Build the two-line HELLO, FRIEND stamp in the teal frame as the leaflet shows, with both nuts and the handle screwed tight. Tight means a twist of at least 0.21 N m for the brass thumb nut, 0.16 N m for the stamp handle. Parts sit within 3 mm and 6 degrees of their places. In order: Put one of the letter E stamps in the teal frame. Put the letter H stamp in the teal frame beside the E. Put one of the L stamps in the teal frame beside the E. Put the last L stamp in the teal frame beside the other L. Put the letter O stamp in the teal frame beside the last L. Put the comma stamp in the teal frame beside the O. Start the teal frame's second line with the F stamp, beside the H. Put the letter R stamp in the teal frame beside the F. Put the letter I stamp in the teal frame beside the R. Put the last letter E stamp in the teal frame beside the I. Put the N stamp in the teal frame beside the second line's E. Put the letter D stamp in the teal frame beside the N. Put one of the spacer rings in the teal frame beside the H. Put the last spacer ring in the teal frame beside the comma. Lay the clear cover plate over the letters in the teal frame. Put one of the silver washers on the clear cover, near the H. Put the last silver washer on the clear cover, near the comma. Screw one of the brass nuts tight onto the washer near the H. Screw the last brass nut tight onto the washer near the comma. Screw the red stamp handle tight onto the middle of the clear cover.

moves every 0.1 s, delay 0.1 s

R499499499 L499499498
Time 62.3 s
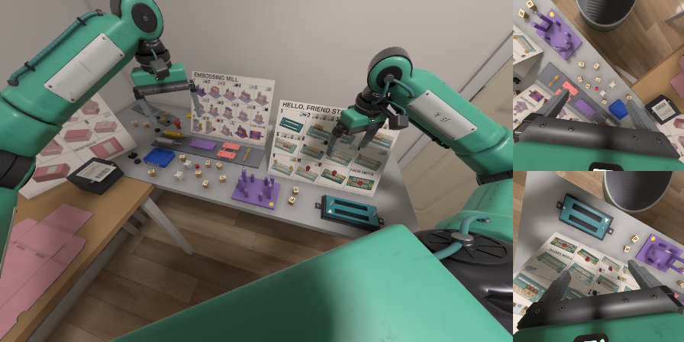C548 R570587345500600500405500468110e644571304 L446567357500600499405500468110e387551296 E481548

E509498
R500499498 E533493
E567485
L500499499 E600478
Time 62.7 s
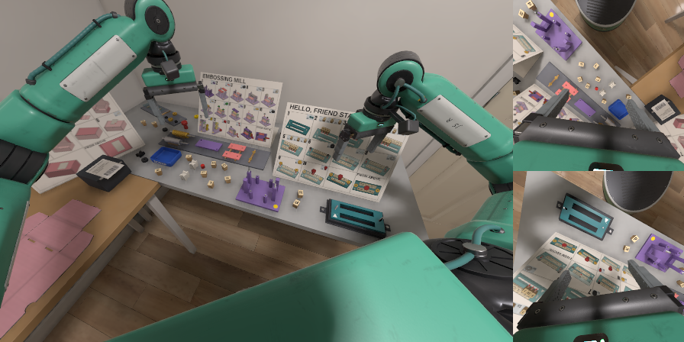C548 R578588339500600500403500474110e648571293 L455567360500600499403500474110e392551303 E485547

E624473
R499499499 E634471
E627473
E604478
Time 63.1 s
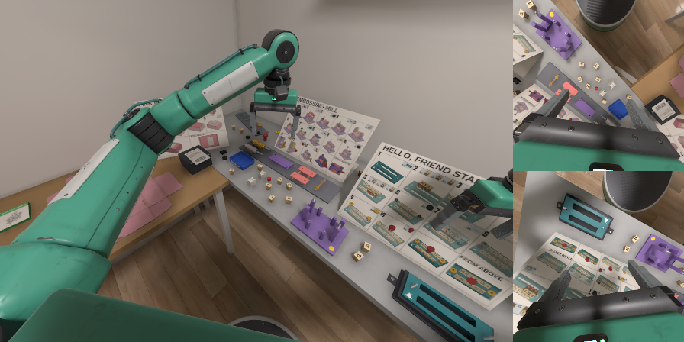C541 R622590287500600499403500524110e662574212 L525570365499600500403500525110e443554346 E514541

E569485
hold
hold
hold
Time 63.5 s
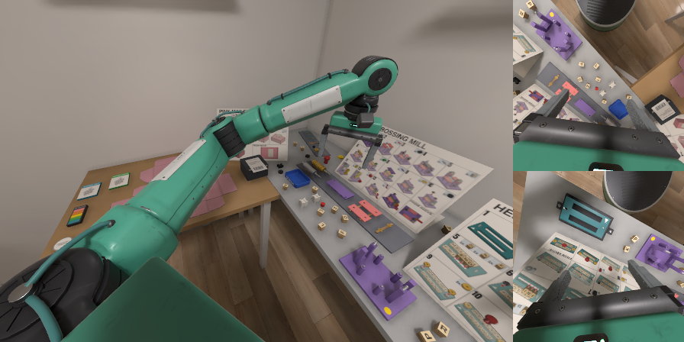C537 R635592248500600499415500552110e650575165 L565571351499600500415500552110e481555357 E531537

hold
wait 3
E492500
E474499
E448499
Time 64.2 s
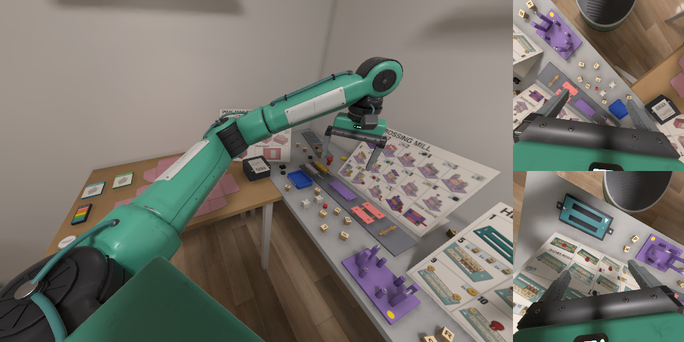C537 R635592248500600499415500552110e650576165 L565571351499600500415500552110e481555357 E531537

E419498
E391497
E367497
E348496
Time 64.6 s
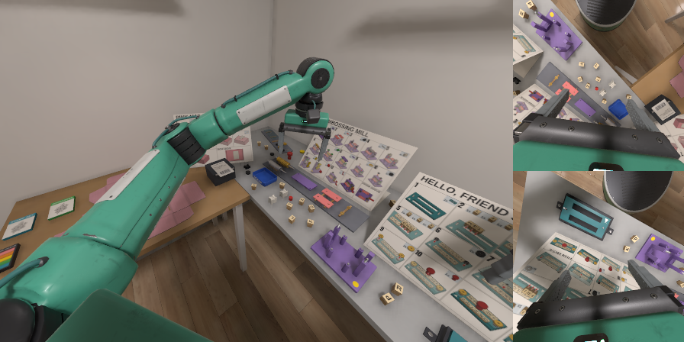C537 R623592285500600499403500526110e662576209 L527571364499600500403500526110e445556346 E515537

E335496
E328495
E329496
E337496
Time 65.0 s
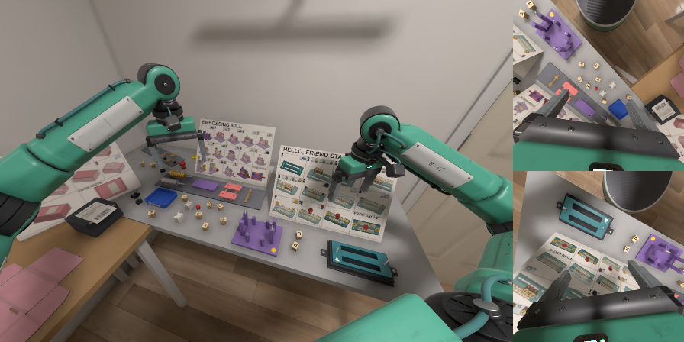C536 R560592348500600500408500460110e637576313 L436572350500600499408500460110e382556284 E476536

E351496
E371496
E395497
E425498
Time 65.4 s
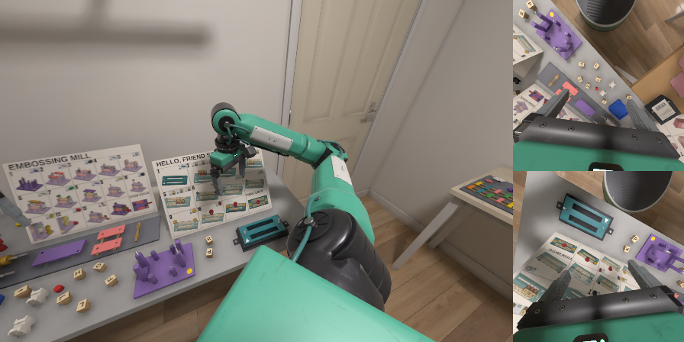C535 R473593358501600500453500412110e555577378 L374572283500600499452500412110e372556198 E438535

E456499
hold
hold
hold
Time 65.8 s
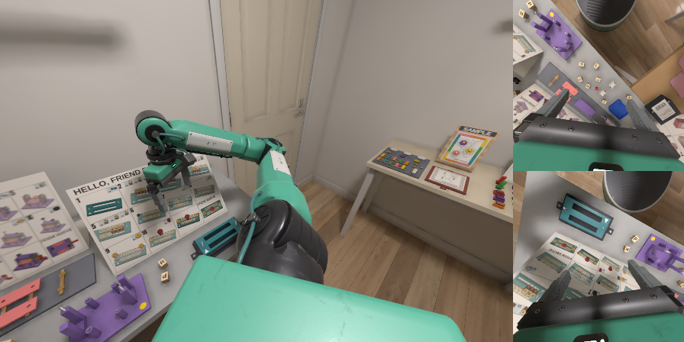C534 R440593346501600500477500403110e514577386 L364572248500600499476500403110e383557166 E423534

hold
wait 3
R501496499 L501497498
R501492499e498495500 L501493498e500494501
R501488499e499489500 L501488499e500488501
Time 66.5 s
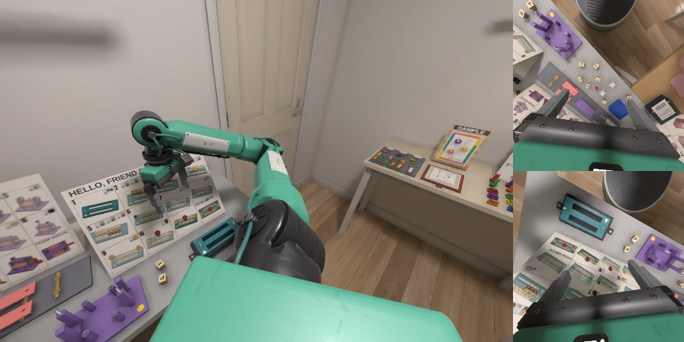C534 R439592345501600500477500403110e513576386 L363572247500600499477500403110e384556165 E423534

R501483499e499485500 L501483499e500484501
R501479498e496484500 L501479498e500482502
R501476498e494485499 L501476498e500480502
R501476499e495483499 L501476499e500479502
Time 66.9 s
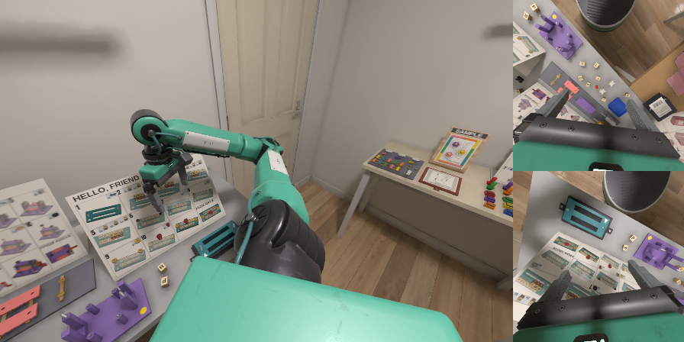C534 R439591345501600500477500403110e512575386 L363571247500600499477500403110e384555165 E423534

R500477499e497480500 L501477499e500478502
R501480499e498482500 L501480499e500481501
R501482499e498484500 L501482498e499482501
R501480499e498483500 L501481498e500482501
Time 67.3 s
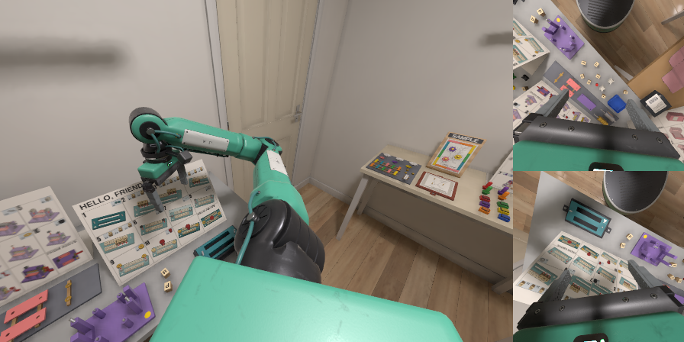C534 R439591345501600500477500403110e512576386 L363570247500600499477500403110e384555165 E423534

R501481498e498484500 L501481498e500483501
R501482498e498484500 L501481499e500483502
R501483499e498485499 L501483499e500484502
R501480499e498483499 L501481499e500482501
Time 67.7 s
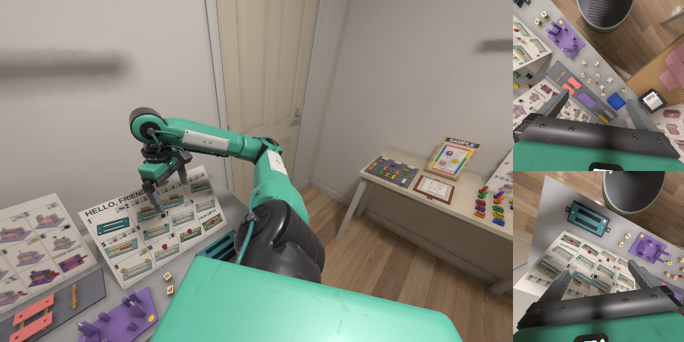C534 R439591345501600500477500403110e512576386 L363570247500600499477500403110e384555165 E423534

R501476499e497478500 L501476498e500478501
R501479498e497482500 L501479498e500481501
R501481498e497485500 L501482498e500483501
R501483499e498485499 L501484499e500484501
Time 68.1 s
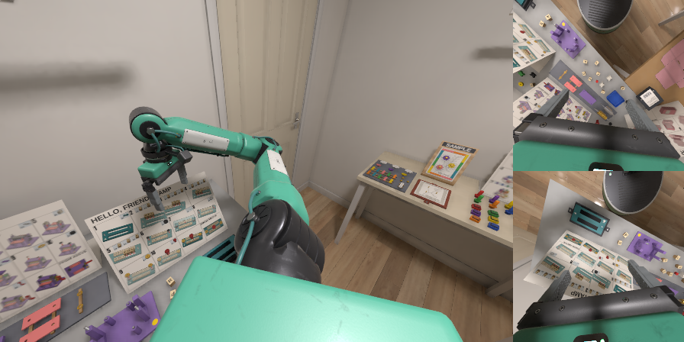C534 R439591345501600500477500403110e512576386 L363570247500600500477500403110e384555165 E423534

R501480499e498482499 L501480499e500481501
R501476499e498478500 L501476499e500478502
R501476498e497479500 L501476498e500478502
R501479498e497483500 L501479498e500480501
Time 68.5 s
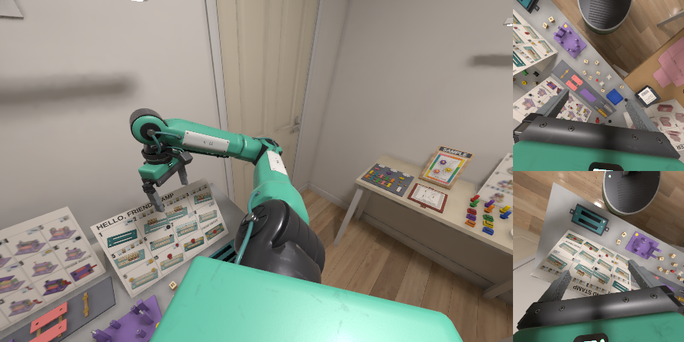C534 R439591345501600500477500403110e512577386 L364571247500600499477500403110e384556165 E423534

R501482499e498485499 L501482498e500482501
R501479499e498482500 L501480499e500480501
R501478499e498481500 L501479499e500480502
R501479499e497482500 L502479498e500481502
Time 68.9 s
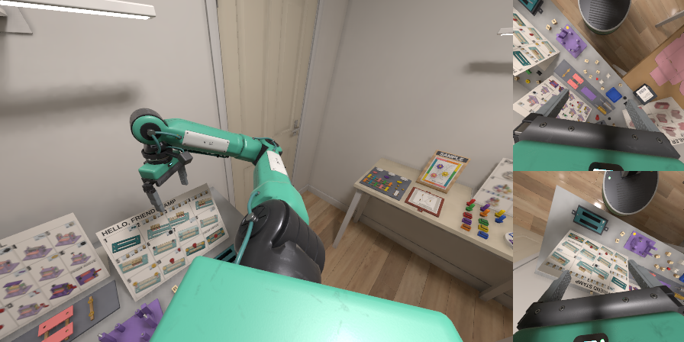C534 R439591345501600500477500403110e512577386 L364571247500600499477500403110e384556165 E423534

R501483498e498485499 L502482498e500484501
R501481498e497484499 L501480498e500482501
R501478498e498480500 L501478499e500479502
R501478499e498481500 L501479499e500480502
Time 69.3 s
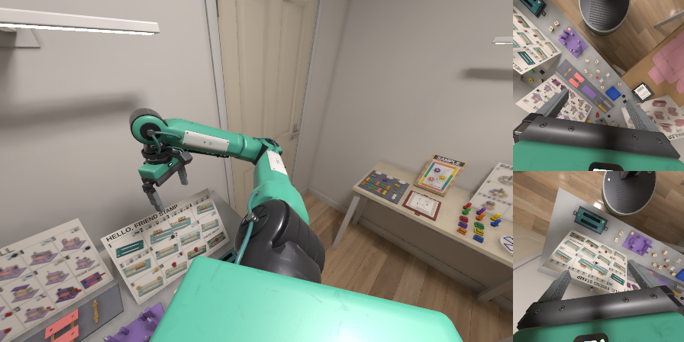C534 R439592345501600500477500403110e512576386 L364571247500600500477500403110e384555165 E423534

R502482499e499482500 L501483498e499482500
R501487498e501484500 L501487498e500485500
R501492498e500490500 L501492498
hold
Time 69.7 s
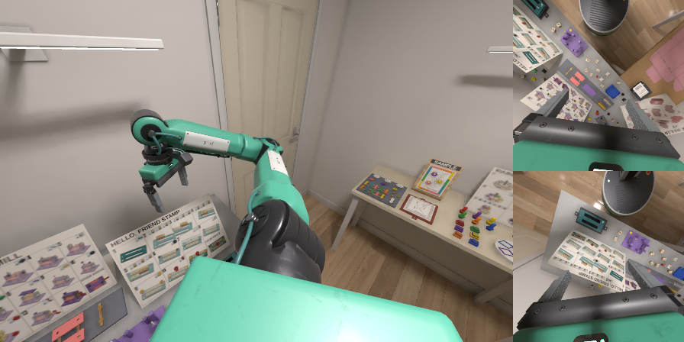C534 R439592345501600500477500403110e513576386 L364572247500600499477499403110e384556165 E423534

R501498499
hold
hold
hold
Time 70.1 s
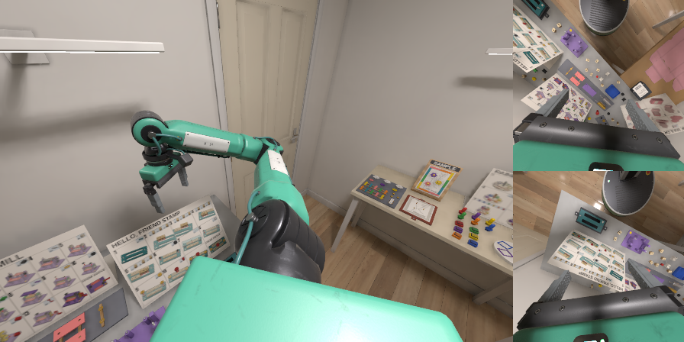C534 R439593345501600500477500403110e513576386 L364572247500600499477500403110e384556165 E423534

B500500499
B502501495
B505503488
B508504479
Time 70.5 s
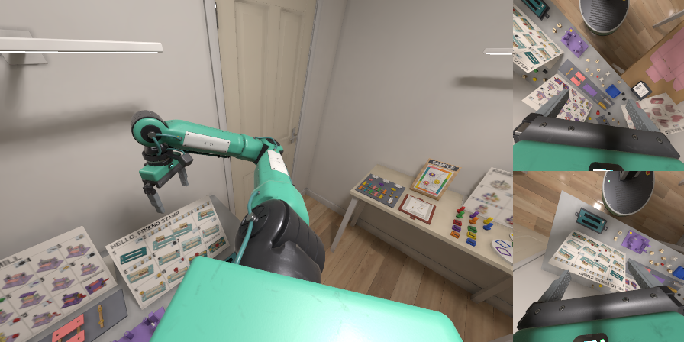C534 R439593345501600500477500403110e512576386 L363572247500600499477500403110e384556164 E423534

B510505471
B513507463
B516508456
B519509448
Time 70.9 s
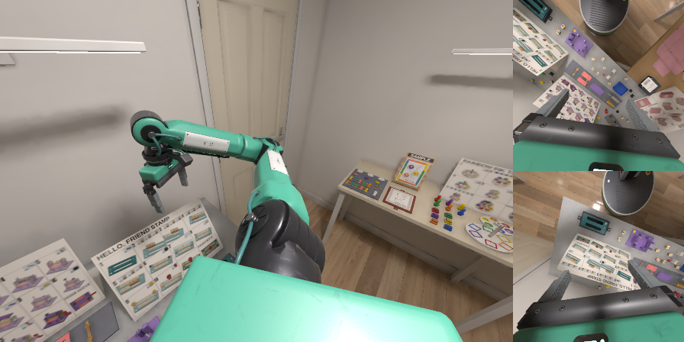C534 R439593345501600500477500403110e511576386 L363572247500600499477500403110e386556163 E423534

B521510442
B523511436
B525512431
B527513427
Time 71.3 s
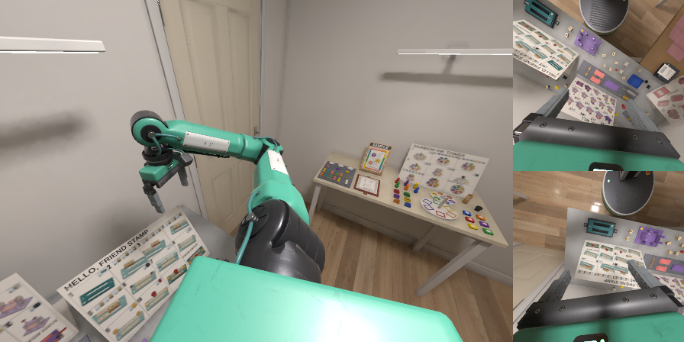C534 R439593345501600500477500403110e510576387 L363572247500600499477500403110e387556162 E423534

B528513423
B529513419
B530514417
B531515416
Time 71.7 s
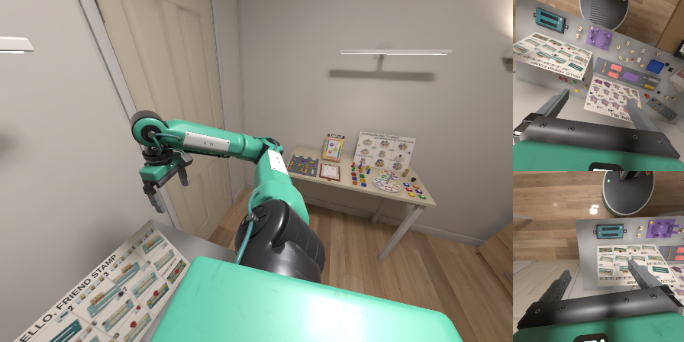C534 R439593346501600500477500403110e510576387 L364572247500600499477500403110e387556162 E423534

B531515415
B531514415
B531514415
B531514417
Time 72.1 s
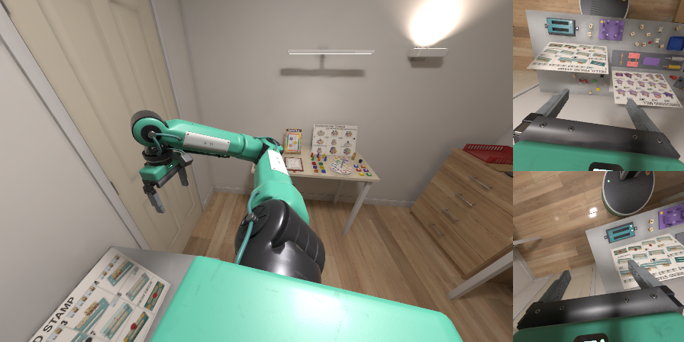C534 R439593346501600500477500403110e510576387 L364572247500600499477500403110e388556162 E423534

B529514420
B528513424
B526512427
B525511432
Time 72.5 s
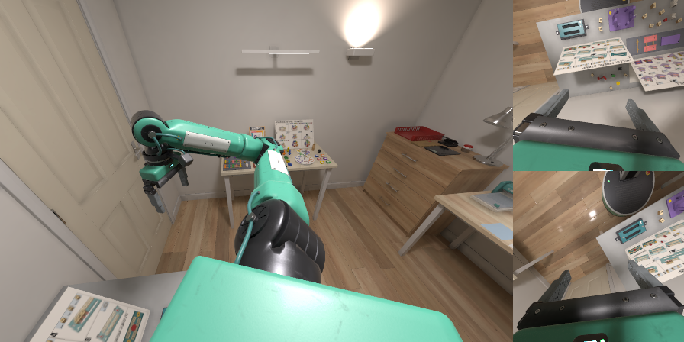C534 R439593345501600500477500403110e511576387 L364572247500600499477499403110e387556162 E423534

B523511438
B521510444
B518509450
B515508457
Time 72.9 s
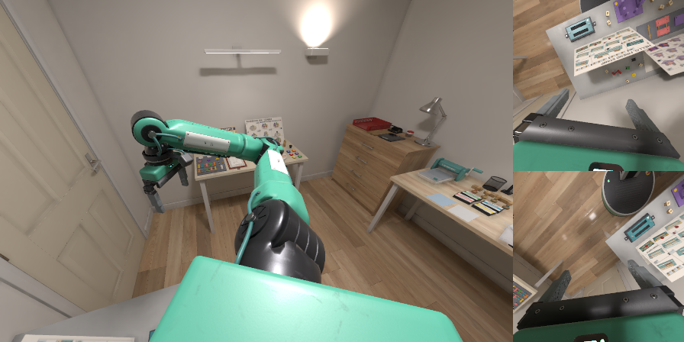C534 R439593345501600500477500403110e514576386 L364572247500600499477499403110e384556165 E423534

B512507464
B510505472
B507503480
B504502489
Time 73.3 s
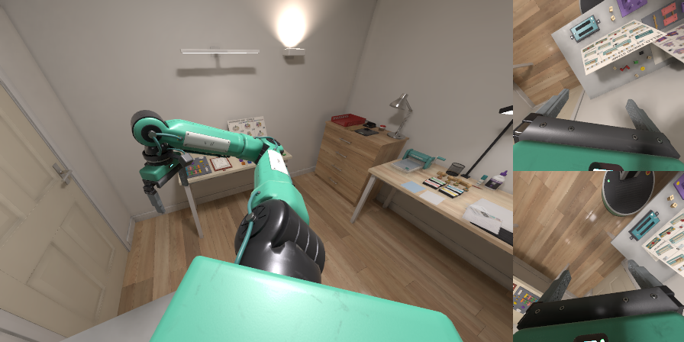C534 R439592345501600500477500403110e513576386 L364572247500600499477499403110e385556164 E423534

hold
hold
hold
hold
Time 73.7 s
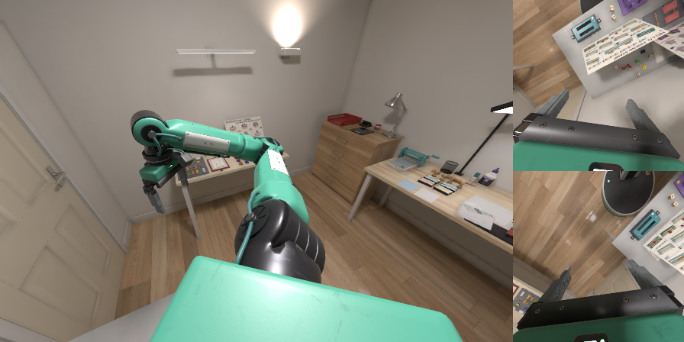C534 R439593345501600500477500403110e513576386 L364572247500600499477500403110e384556165 E423534

hold
hold
E509502
E529505
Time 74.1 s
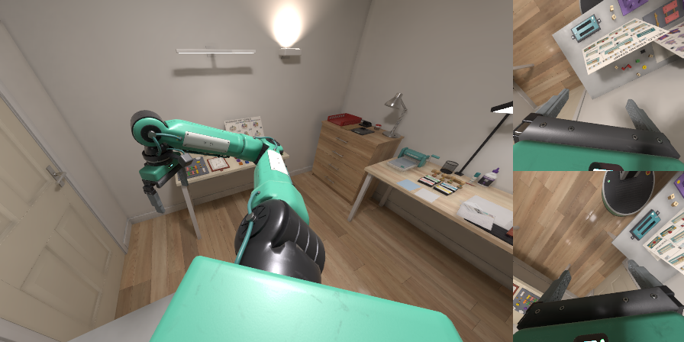C534 R439593345501600500477500403110e514576386 L364572247500600499477500403110e384556165 E423534

E556509
E586514
L501499498 E614518
E638522
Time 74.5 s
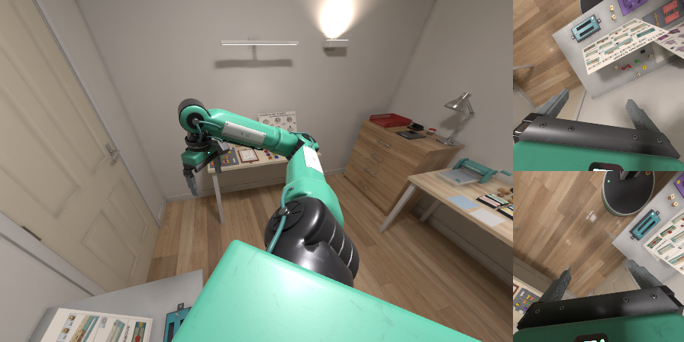C537 R470592357501600500454500411110e552575379 L373571281500600499454500411110e372555196 E437537

E656525
E667527
E671528
E668528
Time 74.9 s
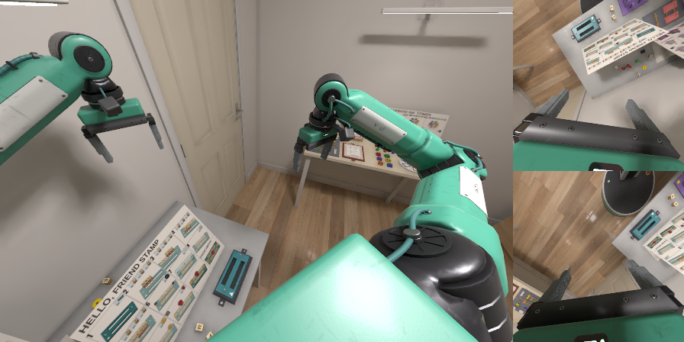C543 R557589350500600500409500458110e635573317 L433569349500600499409500458110e381553282 E475543

E658526
E642523
E620519
E592515
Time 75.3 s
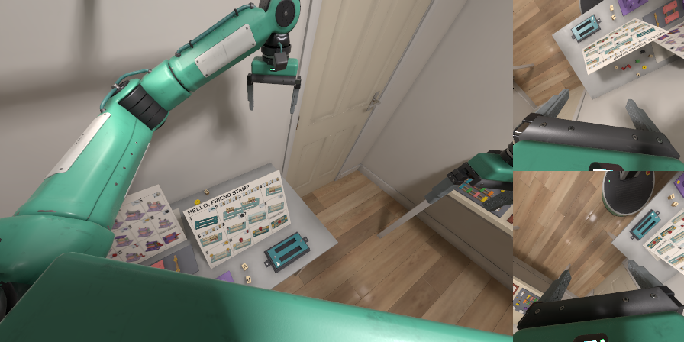C549 R621587290500600499403500523110e662570216 L523566366499600500403500523110e441550346 E513549

E561510
hold
hold
hold
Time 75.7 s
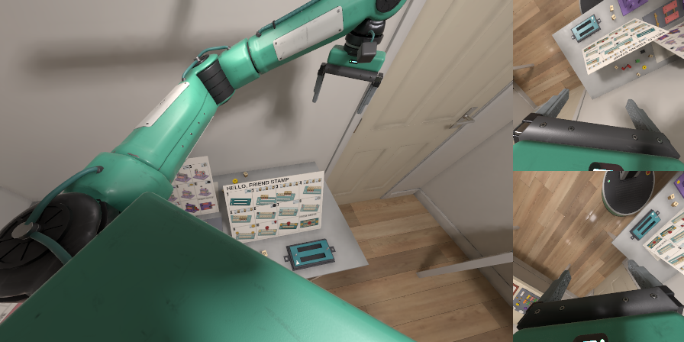C552 R633586257500600499412500548110e653569175 L559565356499600500412500548110e474550359 E528552

hold
hold
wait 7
L493505502501498500460e491498502
L487513505501495499460e482495504
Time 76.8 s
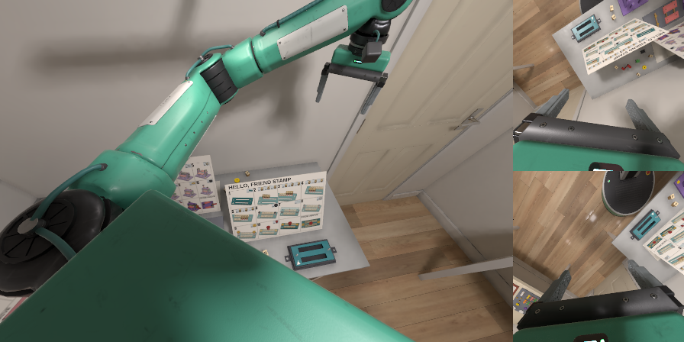C552 R634586256500600499413500549110e652570174 L560566356499600500413500549110e475550359 E529552

L480521509502492499460e470493506
Re501503503 L476527512503489498461e466492506
L472530514503487498500e461487504
L468534515503486499500e461493503
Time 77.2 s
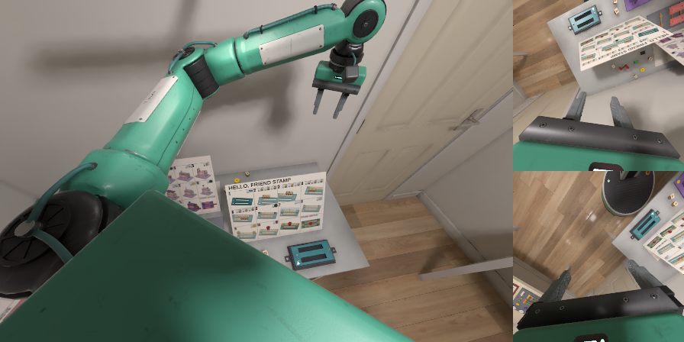C552 R634586256500600499413500549110e652569173 L552576360501600504407500537046e463546361 E529552

L468532516504486499500e465502502
L469534516504486499500
L470535516504485499500
L470534517504485499500
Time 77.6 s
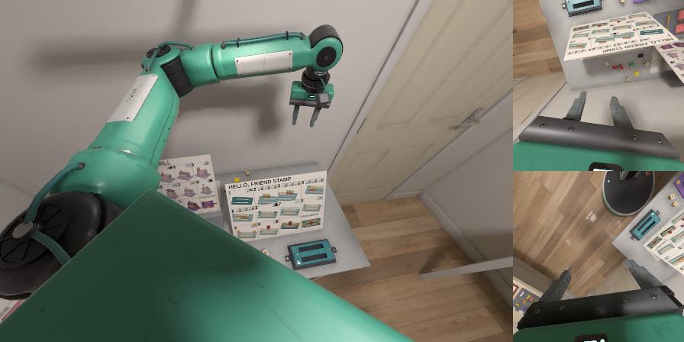C552 R634585256500600499413500549110e653569174 L539590368501600510401499516046e448546363 E529552

L469535518504486500500
L468534518504486500500
L468535517504485500500
L467536515504485500500e476513496
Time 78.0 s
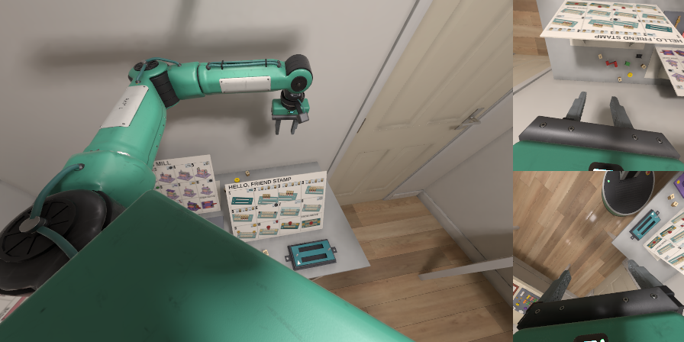C552 R634585256500600499413500549110e653569174 L527605375499599515400499495046e436554362 E529552

L466536515505486501500e476517495
L466534515505486501500e478521494
L468535513504486501500e481519494
L471534512504486501500e485514495
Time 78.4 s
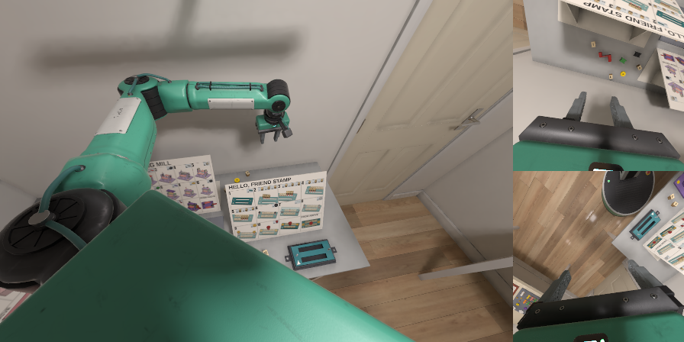C552 R634586256500600499413500549110e653570173 L513621382494598521404499473046e425562360 E529552

L476531511503488501500e489512496
L480525510503490501500
L484517509502493501500
L487512505501495501500
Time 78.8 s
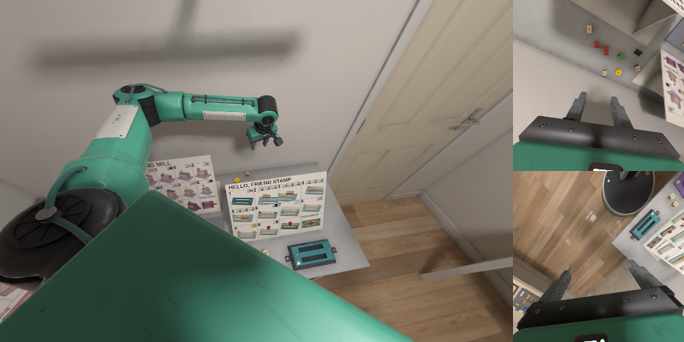C552 R634586256500600499413500549110e653569173 L504633387489597524409500458046e419567358 E529552

L492505502501497500500
hold
hold
hold
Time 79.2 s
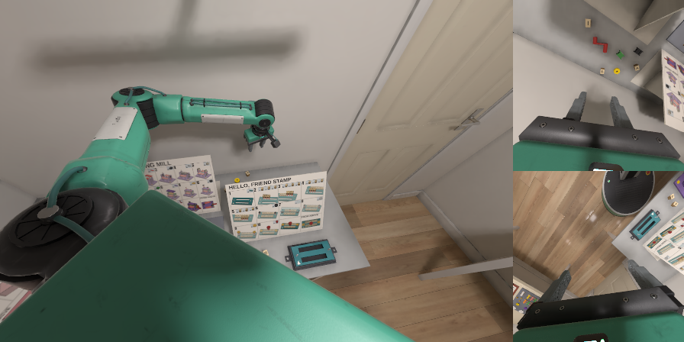C552 R634586256500600499413500549110e653569173 L502636388487596524411500454046e418568357 E529552

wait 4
L497506501
L495514503501499500500
L493525505
L492533506501499501500
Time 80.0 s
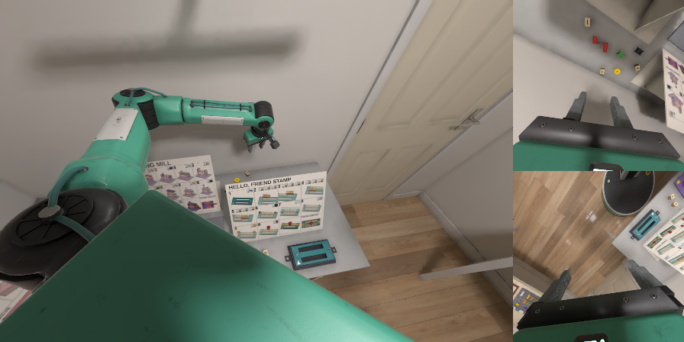C552 R634586256500600499413500549110e653569173 L501639389487596524411500454046e417570357 E529552

L490541507502498501500e505514499
L490544509502498501500
L491545509502498501500
L491544509502498500500
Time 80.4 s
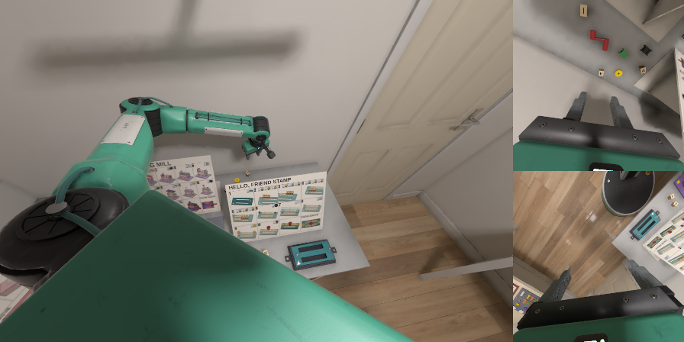C552 R634586256500600499413500549110e653569173 L497656392485595526412499452046e419576356 E529552

L491543509502498500500
L490543509502498501500e511518499
L491538507e511515499
L492530507502499500500e508513498
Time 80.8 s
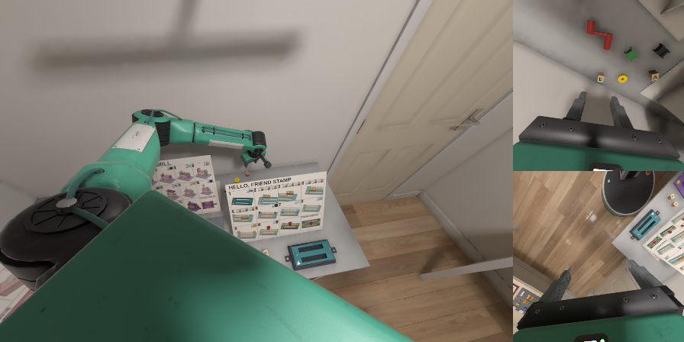C552 R634586256500600499413500549110e653569173 L494674396483595527414499449046e422584355 E529552

L495522505
L496517502501499500500
L497508501
hold
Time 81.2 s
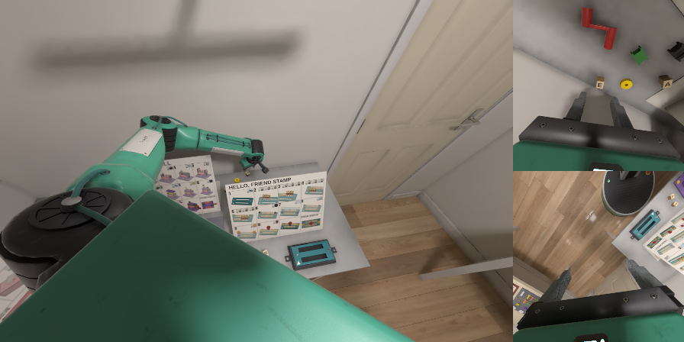C552 R634586256500600499413500549110e653569173 L492685399482594529415500448046e425589354 E529552

hold
hold
L499503500500500500494
L498508501
L497513503
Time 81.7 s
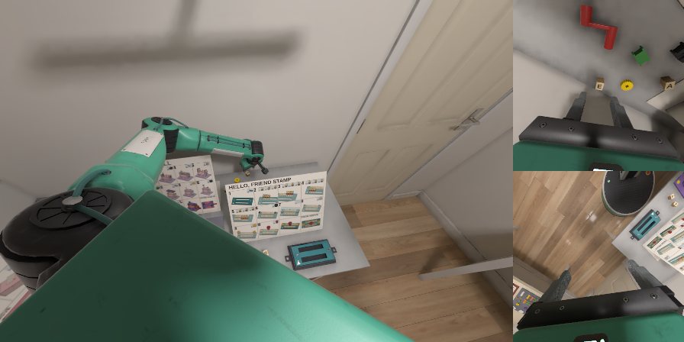C552 R634586256500600499413500549110e653569173 L491687399482594529415500447040e425590354 E529552

L496517504
L496520504
L496522504
L498519503e511509499
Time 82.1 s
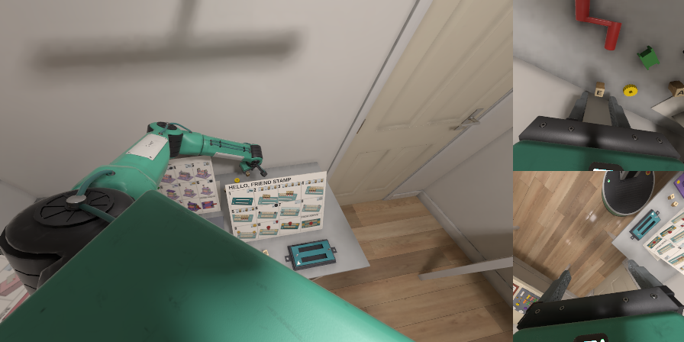C552 R634586256500600499413500549110e653569173 L490695401482594529415499447040e427593353 E529552

L498516501
L499512501
L499509499
L500504499
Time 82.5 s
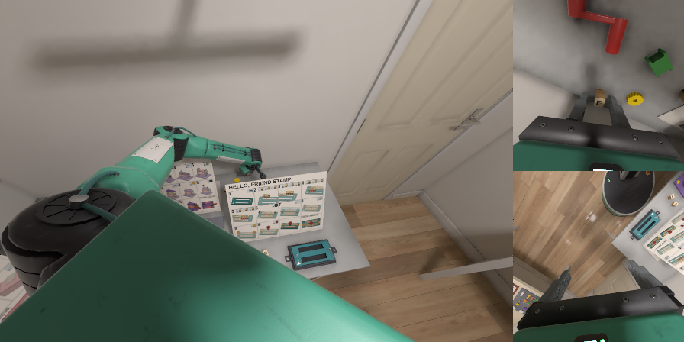C552 R634586256500600499413500549110e653569173 L490702402482594529415499448040e430597352 E529552

L499501499
hold
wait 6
L498499499
L498498498500500500460
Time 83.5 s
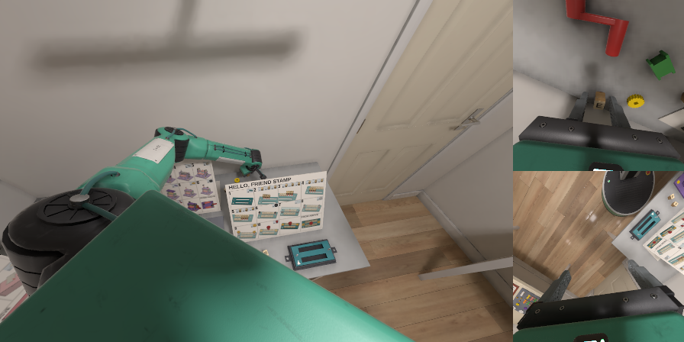C552 R634586256500600499413500549110e653569173 L490703402482594529415500448040e431598352 E529552

hold
L499499499
hold
hold
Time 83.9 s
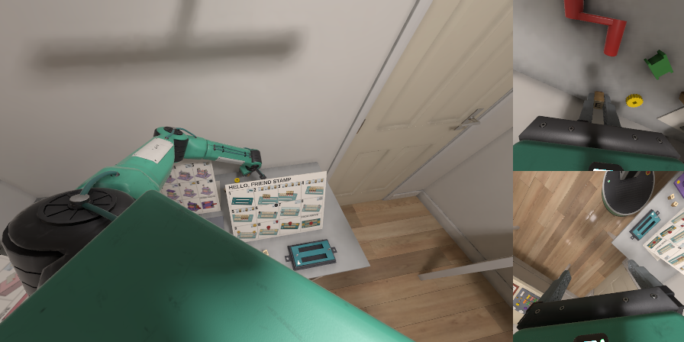C552 R634586256500600499413500549110e653569173 L489702402482594529415500448017e430597352 E529552

hold
L499492498
L499483497
L501472497
L503465496e491482505
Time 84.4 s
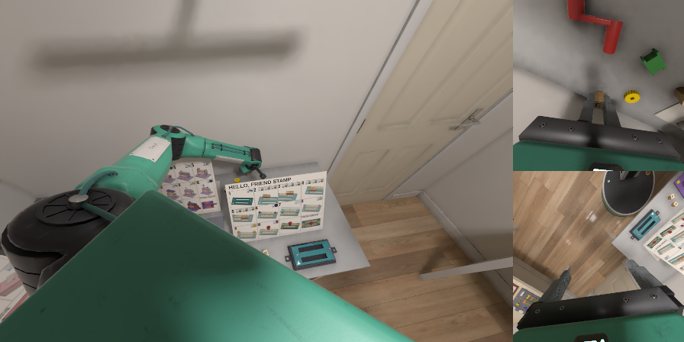C552 R634586256500600499413500549110e653569173 L489698401482594529415500448017e428596352 E529552

L504460494e491479506
L505457491499499499500e490480505
L507456491e491481504
L508456491499500500500e494482504
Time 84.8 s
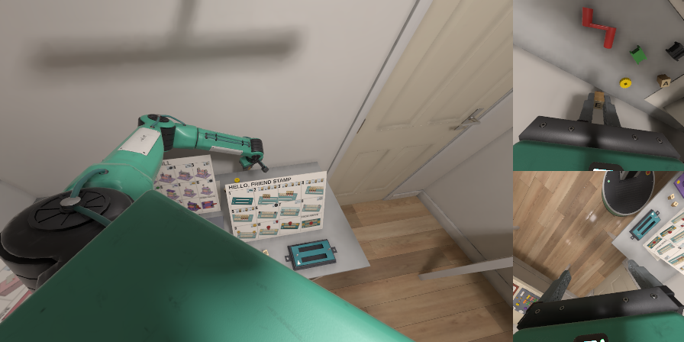C552 R634585256500600499413500549110e653569173 L492681398483594528415501447017e423587354 E529552

L507456490499500500500e495482503
L506455490e494482503
L506455490499500500500e495482503
L507457489499500500500e497484503
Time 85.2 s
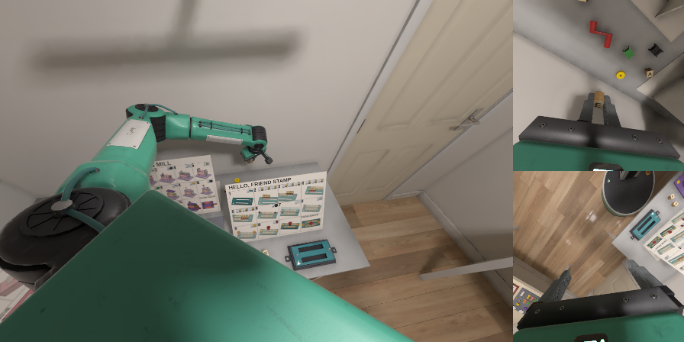C552 R634586256500600499413500549110e653569173 L495662394483595528415500447017e420579356 E529552

L508456490e499484503
L508458491499500500500e501485503
L506464492e501487502
L504471493e501489502
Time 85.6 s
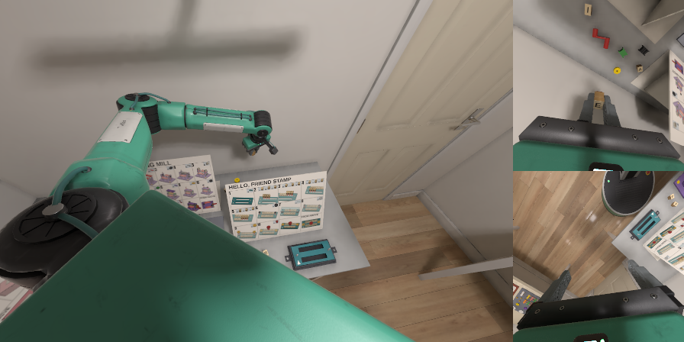C552 R634586256500600499413500549110e653570174 L498644390484595527415500447017e418572357 E529552

L502478495
L501484496
L500490499499500499500
hold
